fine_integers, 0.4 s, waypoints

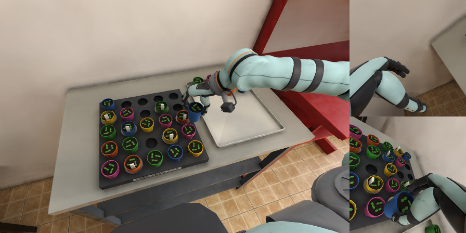R 409 -198 160, 0 0 -100, 73 68 0, 43, tips 13 9 104, 17 64 105, 3 65 106. L 429 349 263, 0 0 -100, -97 -26 0, 68, tips 13 1 105, 18 -80 106, 3 -80 106. Base. Head -18 48. Camera 105 -24 557, 58 -21 -79, -31 -95 2
40880,-19774,16043,12591,28762,-29,4266,1306,913,10448,1742,6400,10498,326,6479,10559,42850,34920,26281,-24931,19109,-11,6834,1277,98,10464,1757,-8001,10566,333,-7991,10570,0,0,0,-3116,8371

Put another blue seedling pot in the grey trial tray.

40144,-6289,14854,12609,28779,52,2765,1337,2711,10174,1735,5522,10392,320,5725,10406,42851,34982,26263,-24929,19113,-23,6885,1284,96,10465,1753,-8016,10564,338,-8006,10571,10,22,-1,-3111,8371
